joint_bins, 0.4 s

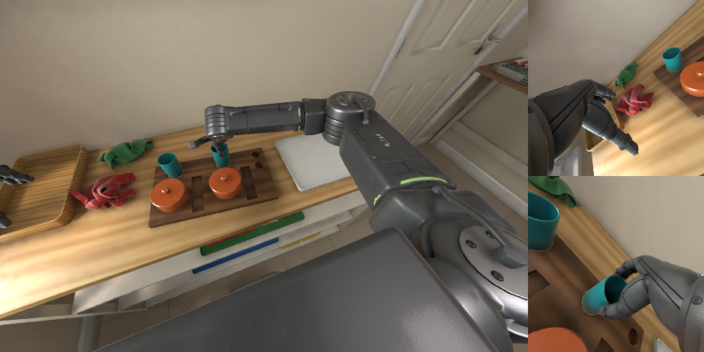R joints 81 23 -93 93 46 -70 73, 583 -20 956, 0 0 -100, 100 9 0, 50, tips 13 7 104, 20 69 105, 5 72 105, -8 35 47, -18 35 43. L joints 1 80 20 126 74 -82 33, 432 371 1110, 0 0 -100, -100 0 0, 81, tips 13 10 103, 18 -89 104, 3 -90 105, -11 -90 102, -24 -88 86. Torso joints 754. Base. Head -20 55. Camera 121 -23 1413, 54 -20 -82, -34 -94 0

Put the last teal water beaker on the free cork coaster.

128 129 128 128 128 128 128 112 128 128 128 128 128 128 128 128 128 128 128 128 128 128 128 128 128 128 128 128 128 128 255 128 128 128 128 128 128 128 128 128 128 128 128 128 128 128 128 128 128 128 128 128
